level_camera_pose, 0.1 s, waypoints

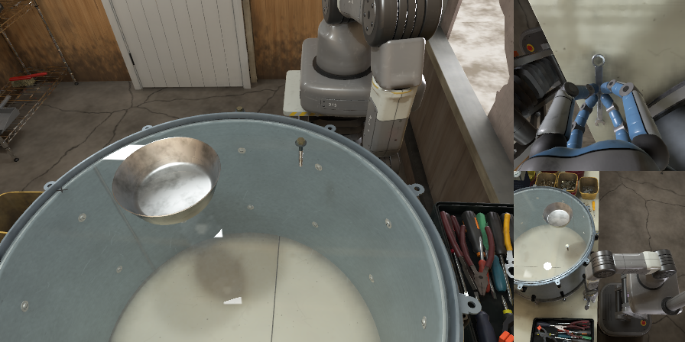R 185 732 483, 0 100 0, -89 0 -45, 9, tips 0 -11 121, 12 0 122, 0 12 123, -12 0 122. Camera 751, -6 72 69, 100 8 0
R546683371500600500411500455009t500500500i500500500m500500500r500500500

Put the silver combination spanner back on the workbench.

R546684371500600500411500454000t500514491i478500485m500477485r523500485
